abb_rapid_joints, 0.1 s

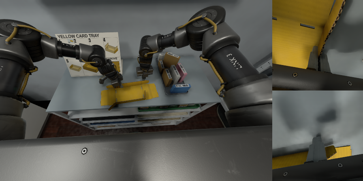R joints 99 3 -126 80 -56 14 -19, 564 -85 21, 0 0 -100, 13 -99 0, 0. L joints 96 19 -120 101 -45 1 87, 511 85 21, 4 -28 -96, 99 12 1, 2. Torso joints 738. Base. Head -3 58. Camera 117 -4 579, 53 -3 -85, -5 -100 0
T_ROB_R: MoveAbsJ [98.7,3.3,-126.3,80.1,-56.0,14.5,-18.8], vmax, fine, tool0;
T_ROB_R: g_MoveTo 0.0;
T_ROB_L: MoveAbsJ [96.0,19.3,-120.3,101.2,-44.8,0.8,87.5], vmax, fine, tool0;
T_ROB_L: g_MoveTo 2.1;
Set_torso [738.0];
Set_base [0.0,0.0,0.0];
Set_head [-3.0,58.1];

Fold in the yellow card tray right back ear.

T_ROB_R: MoveAbsJ [98.5,3.2,-126.4,79.6,-55.9,14.7,-19.1], vmax, fine, tool0;
T_ROB_L: MoveAbsJ [95.2,18.9,-120.7,100.4,-44.6,0.6,87.1], vmax, fine, tool0;
T_ROB_L: g_MoveTo 0.3;
Set_base [-0.1,0.0,0.0];
